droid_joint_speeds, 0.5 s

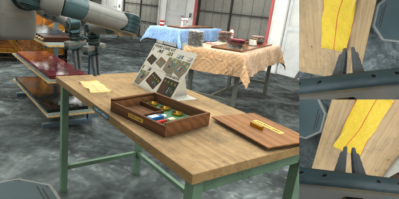R joints 78 13 -100 111 66 -84 -4, 498 30 104, 13 0 -99, 96 25 13, 13. L joints 73 47 -97 132 60 -84 12, 457 206 104, 14 1 -99, -96 -25 -13, 13. Torso joints 843. Base. Camera -317 -1676 526, 55 79 -28, 83 -55 9

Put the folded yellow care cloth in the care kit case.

[0.07, -0.06, 0.03, -0.34, 0.30, 0.07, -0.80, 0.90, -0.03, -0.06, 0.12, -0.07, 0.23, -0.07, 0.43, 0.90, 0.000, 0.000, 0.000, 0.000]
